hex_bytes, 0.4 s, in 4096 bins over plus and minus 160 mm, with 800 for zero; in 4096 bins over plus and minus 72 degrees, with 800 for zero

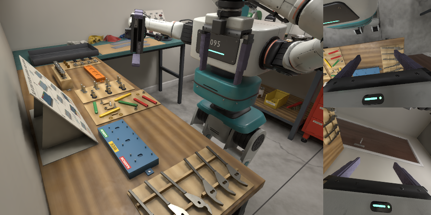R -73 145 613, 9 -4 -99, 11 -99 5, 128. L 182 235 588, 0 100 0, 58 0 -81, 128. Base. Camera 521, 0 53 85, 100 -1 0

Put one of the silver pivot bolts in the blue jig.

3BA5E26D07DF53EC0C000800800800800800800000800800800
